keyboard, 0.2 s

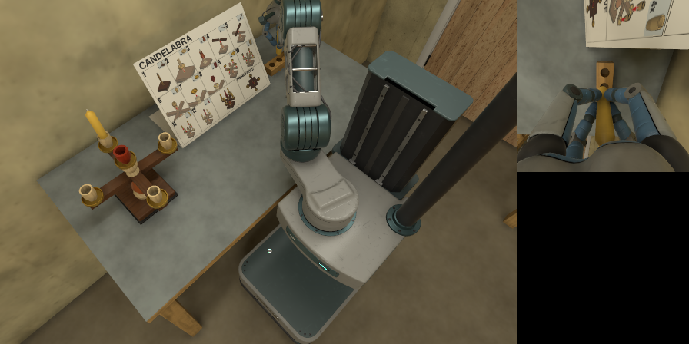R 85 815 1044, 0 100 0, -4 0 100, 16, tips 0 -16 157, 17 0 157, 0 19 157, -18 0 157. Base. Camera 938, 1 86 52, 100 -1 0

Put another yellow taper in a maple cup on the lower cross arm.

> a17 r40 s31 q4 x15 thumb 0 2 -1 index -4 0 -2 middle 0 -4 -2 ring 4 0 -1
